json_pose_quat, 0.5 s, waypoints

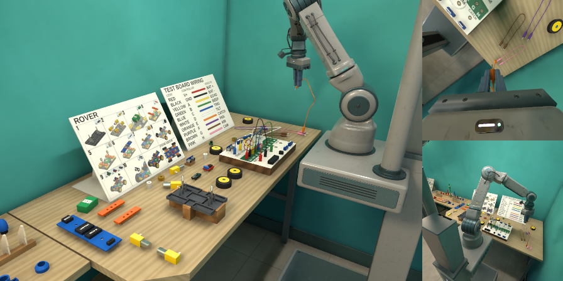R 369 -339 282, -7 -10 -99, 84 -55 0, 10. Base. Camera -73 1168 609, 47 -80 -38, -85 -52 2
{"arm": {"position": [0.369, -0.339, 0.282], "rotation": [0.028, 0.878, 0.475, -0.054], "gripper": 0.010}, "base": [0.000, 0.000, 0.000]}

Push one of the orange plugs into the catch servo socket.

{"arm": {"position": [0.371, -0.284, 0.214], "rotation": [0.082, 0.866, 0.469, -0.156], "gripper": 0.000}}
